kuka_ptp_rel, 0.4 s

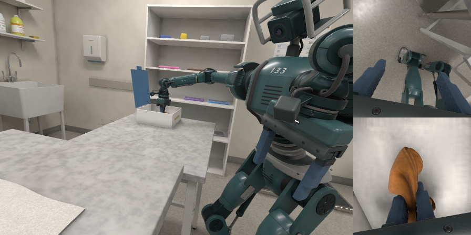R joints 105 84 -117 92 -89 78 -147, 394 -519 894, 0 0 -100, -44 -90 0, 13. L joints 74 93 -61 132 106 -91 51, 304 329 1016, 4 -17 -98, 17 -97 18, 80. Torso joints 385. Base. Camera 558 571 1177, -22 -94 -25, -97 21 9

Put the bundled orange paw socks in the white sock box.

R: PTP_REL {A1 2.46, A2 -0.60, A3 -4.56, A4 -0.40, A5 0.45, A6 -2.21, A7 0.09}
R: GRIP(57.5)
L: PTP_REL {A1 0.18, A2 -0.11, A3 0.18, A4 -0.08, A5 0.19, A6 -0.30, A7 0.09}
SET_torso({t1 -1.5})
